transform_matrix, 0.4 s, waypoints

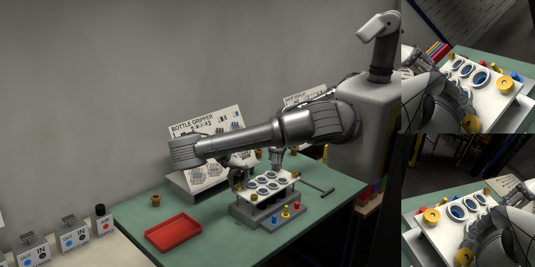R 489 -136 146, -1 -1 -100, -32 95 -1, 22, tips 15 31 134, 26 69 136, 7 68 136, -11 46 61. L 490 124 146, 1 1 -100, 30 95 1, 23, tips 15 -31 134, 26 -70 135, 7 -70 135, -11 -45 61. Base. Camera -432 1122 1016, 69 -59 -42, -66 -75 -1
right matrix: -0.946 -0.323 -0.005 0.489 -0.323 0.946 -0.014 -0.136 0.009 -0.012 -1.000 0.146; gripper: 0.022; thumb: 0.015 0.031 0.134; index: 0.026 0.069 0.136; middle: 0.007 0.068 0.136; ring: -0.011 0.046 0.061
left matrix: -0.954 0.299 0.014 0.490 0.300 0.954 0.005 0.124 -0.012 0.009 -1.000 0.146; gripper: 0.023; thumb: 0.015 -0.031 0.134; index: 0.026 -0.070 0.135; middle: 0.007 -0.070 0.135; ring: -0.011 -0.045 0.061
base: 0.000 0.000 0.000

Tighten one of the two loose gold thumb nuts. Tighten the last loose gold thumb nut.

right matrix: -0.873 0.487 -0.004 0.488 0.487 0.873 0.000 -0.136 0.004 -0.002 -1.000 0.146; gripper: 0.007; thumb: 0.017 0.048 0.129; index: 0.024 0.060 0.133; middle: 0.007 0.061 0.132; ring: -0.011 0.046 0.060
left matrix: -0.430 0.903 0.001 0.489 0.903 0.430 -0.001 0.121 -0.001 0.001 -1.000 0.147; gripper: 0.008; thumb: 0.015 -0.046 0.130; index: 0.025 -0.066 0.133; middle: 0.006 -0.064 0.132; ring: -0.011 -0.046 0.060
base: 0.000 0.000 -0.001
